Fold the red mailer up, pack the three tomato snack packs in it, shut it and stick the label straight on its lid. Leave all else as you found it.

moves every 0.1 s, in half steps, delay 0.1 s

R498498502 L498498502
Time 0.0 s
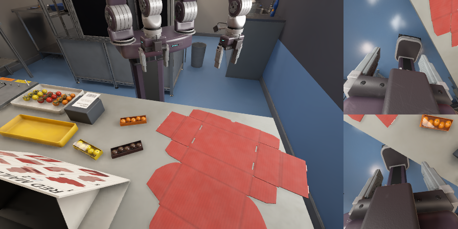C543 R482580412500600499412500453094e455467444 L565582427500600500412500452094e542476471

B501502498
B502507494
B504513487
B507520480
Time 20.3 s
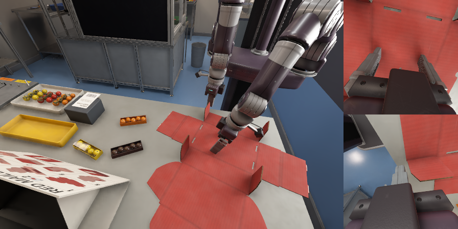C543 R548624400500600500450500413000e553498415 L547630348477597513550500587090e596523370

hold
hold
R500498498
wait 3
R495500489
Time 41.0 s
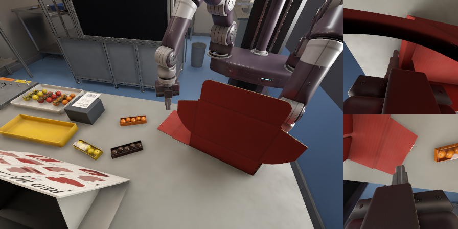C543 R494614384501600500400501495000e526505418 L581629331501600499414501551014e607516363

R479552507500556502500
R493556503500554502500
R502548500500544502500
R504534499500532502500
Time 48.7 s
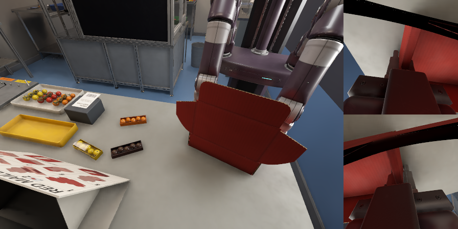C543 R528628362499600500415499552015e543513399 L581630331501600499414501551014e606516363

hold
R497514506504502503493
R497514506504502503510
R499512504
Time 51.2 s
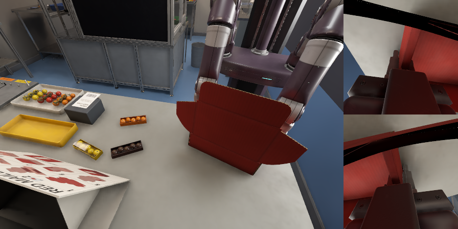C543 R528630362498600500415498552013e543515398 L581630331501600499414501551014e606516363

R499502504
R499496504e500504500 L506496499e495494495
R499484504e500486500 L506484499e496482497
R497466504e499466496 L504466499e496468499
R497452506e499454496 L504452501e496454499
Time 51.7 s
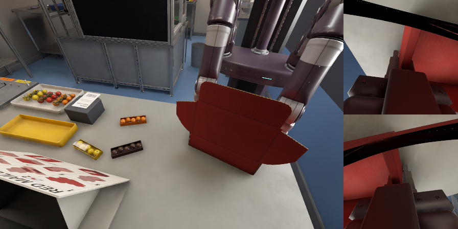C543 R528629362499600501415498552013e543513398 L581628331501600500414501551014e606514363

R499444506e500448500 L506444503e498448500
R499438506e501446504 L506438501e501446504
R497444504e502450502 L504446499e502452502
R497454504e500458498 L504456499498500498500e498460500
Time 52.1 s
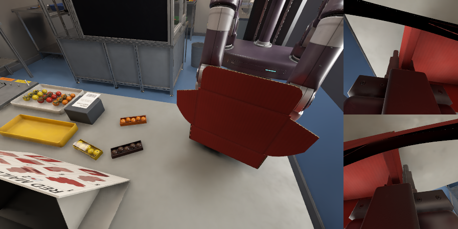C543 R528617362499600501415498552013e543502398 L581617331501600499414501551014e606502363

R497456504e500460498 L504456499e498460500
R497456504e500460498 L504456499e498460500
R497456504e500460498 L504456501e498460500
R499456504e500460498 L506456501e498460500
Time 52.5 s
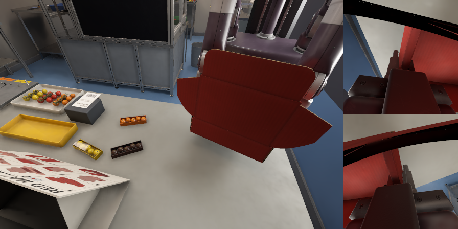C543 R528608362499600501415498552013e543492398 L581607331501600500414501551014e606493363

R499458504e500460498 L506456499e498460500
R499460504e499464496 L504460499e496464497
R497468504e497468493 L504468499e495468495
R497478504e499480496 L504478499e494480497
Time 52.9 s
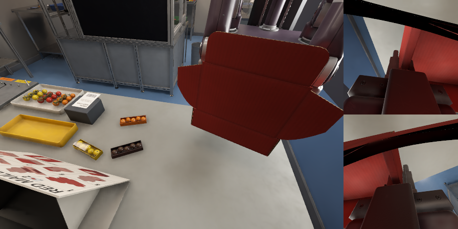C543 R528599362499600501415498552013e543483398 L581598331501600500414501551014e606484363

Re498494498
hold
hold
hold
B502496504
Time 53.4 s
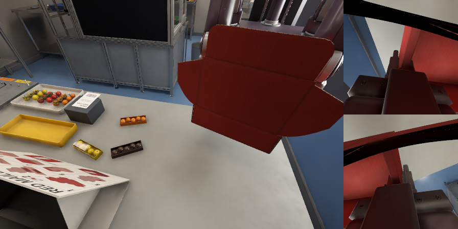C543 R528596362499600501415498552013e543480398 L581596331501600500414501551014e606481362

B505486513
B509474524
L496498501 B513464534
B516455543
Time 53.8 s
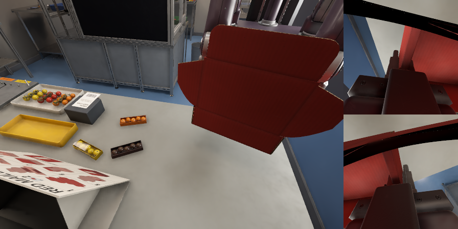C543 R527596360498600501413498549013e539481396 L581596330501600500412501548014e603481363

B519447550
B521443554
B522441556
B522441557
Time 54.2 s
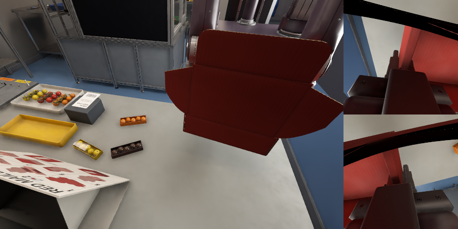C543 R516596351498600501407498536013e524481389 L574596330501600500406501535014e593481366

B521444554
B520448549
B517455543
B513463535
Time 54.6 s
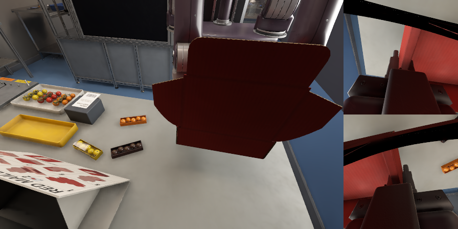C543 R507596339499600500402499520013e510481378 L568596328501600500402501519014e581481366

B509474525
B505486514
hold
hold
